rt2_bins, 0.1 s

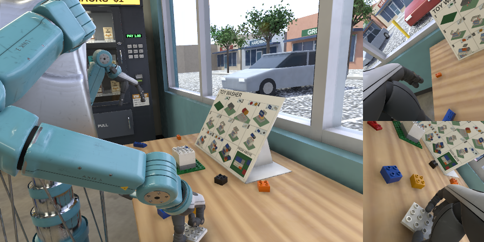R 170 -485 11, 0 -1 -100, 98 22 0, 27, tips 16 19 107, 16 76 108, 7 44 63. L 396 104 243, 0 0 -100, -100 0 0, 96, tips 15 12 123, 21 -106 124, 4 -106 125. Base. Camera -122 -809 385, 65 73 -24, 74 -67 -7

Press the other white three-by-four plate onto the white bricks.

0 130 131 139 129 129 131 225 128 128 128 128 128 128 128 128 128 128 128 128 128 128 128 0 128 128 128 128 128 128 128 128 128 128 128 128
